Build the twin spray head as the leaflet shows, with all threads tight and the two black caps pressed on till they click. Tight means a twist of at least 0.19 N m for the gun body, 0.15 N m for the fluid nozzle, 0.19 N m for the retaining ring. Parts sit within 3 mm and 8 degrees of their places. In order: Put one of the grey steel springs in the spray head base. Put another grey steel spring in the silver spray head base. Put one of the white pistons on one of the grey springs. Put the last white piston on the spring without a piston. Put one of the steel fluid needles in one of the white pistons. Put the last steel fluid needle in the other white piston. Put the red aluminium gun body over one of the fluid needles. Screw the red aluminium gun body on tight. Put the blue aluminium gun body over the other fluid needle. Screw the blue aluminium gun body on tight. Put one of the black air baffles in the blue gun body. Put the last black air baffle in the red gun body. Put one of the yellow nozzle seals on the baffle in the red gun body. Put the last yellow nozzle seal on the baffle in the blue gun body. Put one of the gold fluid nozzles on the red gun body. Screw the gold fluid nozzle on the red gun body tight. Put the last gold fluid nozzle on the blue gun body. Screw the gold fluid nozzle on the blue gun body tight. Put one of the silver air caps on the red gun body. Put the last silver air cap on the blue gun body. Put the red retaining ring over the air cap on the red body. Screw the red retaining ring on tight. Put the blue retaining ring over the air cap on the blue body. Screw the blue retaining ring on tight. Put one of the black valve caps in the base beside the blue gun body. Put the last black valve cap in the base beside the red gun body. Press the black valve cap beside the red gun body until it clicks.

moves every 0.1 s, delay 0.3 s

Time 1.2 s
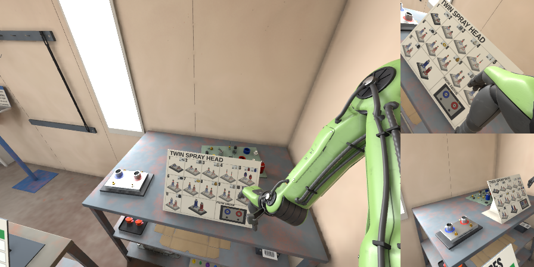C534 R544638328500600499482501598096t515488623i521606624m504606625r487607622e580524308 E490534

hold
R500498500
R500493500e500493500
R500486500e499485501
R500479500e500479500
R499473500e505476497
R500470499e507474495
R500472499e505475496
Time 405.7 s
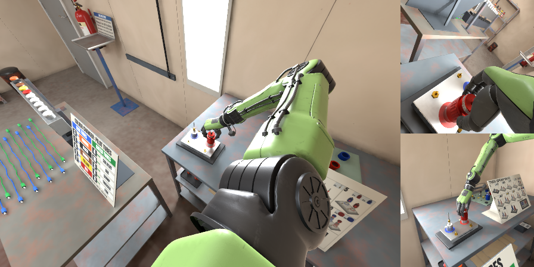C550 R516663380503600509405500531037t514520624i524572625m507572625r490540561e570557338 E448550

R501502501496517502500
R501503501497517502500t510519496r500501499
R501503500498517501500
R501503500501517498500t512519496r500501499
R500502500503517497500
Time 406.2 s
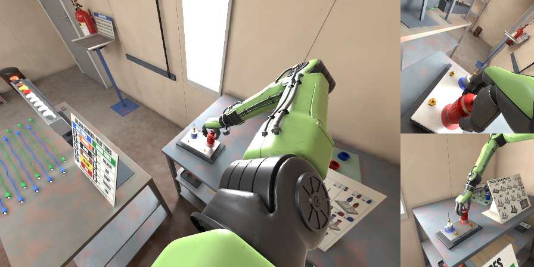C550 R515663380500600499418501557036t510520624i525571625m506571625r490541557e570557338 E448550

R501501499503517498500t513519496r500501499
R500500498501517500500
R500499498499517501500t514519496m499492497
R499499497499517501500
R499499497499517502500t515519496i497489497
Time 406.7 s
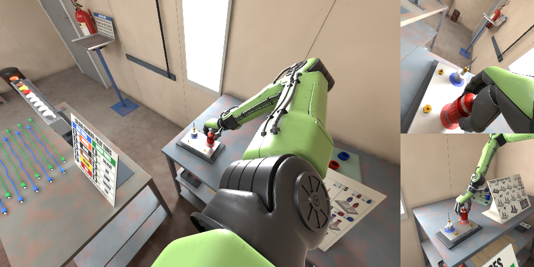C550 R516663381501600500435500576035t510520624i524571625m506570625r490542556e569557339 E448550

R497499496499517502500
R497499496500517503500m500495499
R496499496500517504500
R497499497500517506500
R498499498500516507500
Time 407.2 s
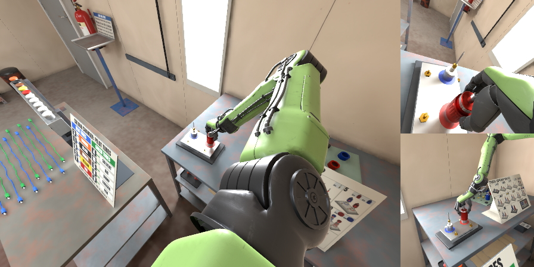C550 R516663380499600500463500593033t510521623i524572625m505568624r490543556e562553342 E448550

R498500498500511505500
Rt511514498i498491498m500495499
Rt504504500i500497500m500499500
Rt500499500i500501500m500502500
Rt501498500i500502500m500503500
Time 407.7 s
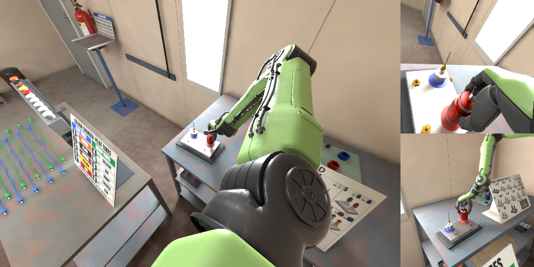C550 R516663380490599501488498599034t511521624i524572625m505569625r490543556e557551344 E448550

R496500498t502497500i500503500m500504500
Rt502496500i500504500m500504500
R499500499t504491500i500509500m501511500r500498504
Rt504493501i500507500r500499505
Rm501506500r500500506
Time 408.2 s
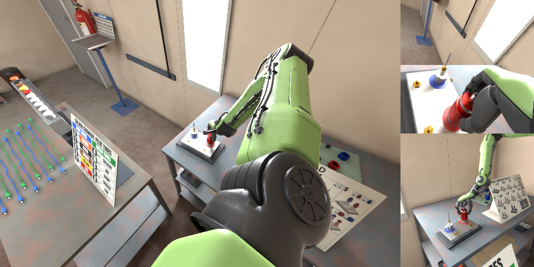C550 R516663380490599501489498599040t509518624i524574626m505573625r490543556e556551345 E448550

R501500500r500499506
R500500500500499499500t501501500
R499500500500493497500t501501500r500499503
R499500500500487494500
R499500500500485494500r500500501
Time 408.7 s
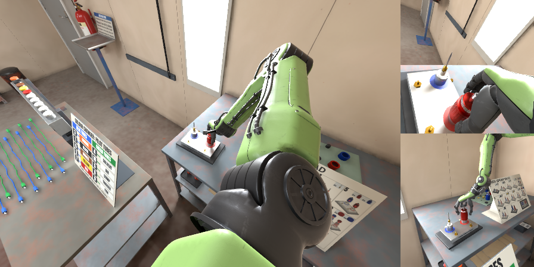C550 R516663380490599501489498599058t514510624i524582626m506583625r490542561e556551345 E448550

R499499500500484495500
R499499500500484497500
R500500500500484498500
R500501500500484499500
R500501500501484499500
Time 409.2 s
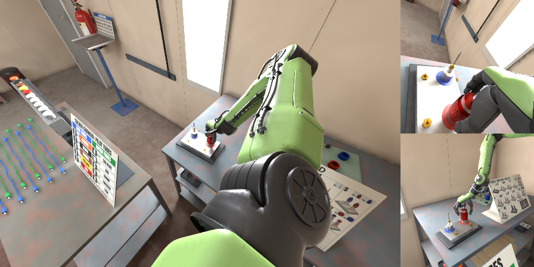C550 R516663380498600500468500595057t515511625i524582626m506583625r490540566e560552344 E448550

R499501500501484499500
R499502499500484499500
R500501500498484501500
R500500501497484503500
R500499501498484502500
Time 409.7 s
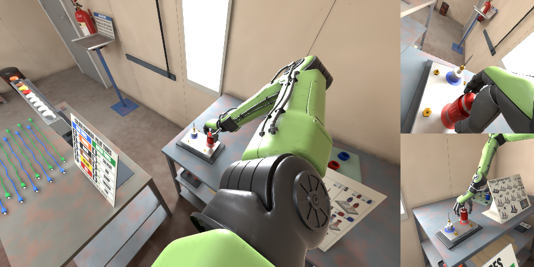C550 R516664380501600501443500582057t515511625i524582626m506583625r490540566e568556339 E448550

R500498500500484500500
R500498499502484499500
R499498498503484499500
R499499498504484498500
R500499499505484498500
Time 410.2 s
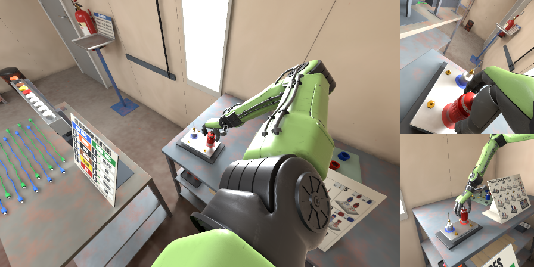C550 R515664380500600498421501562057t515511625i524582626m506583625r490540566e570558338 E448550

R500499499506484497500
R500498499506485498500
R500498499504490499500
R500499499
hold
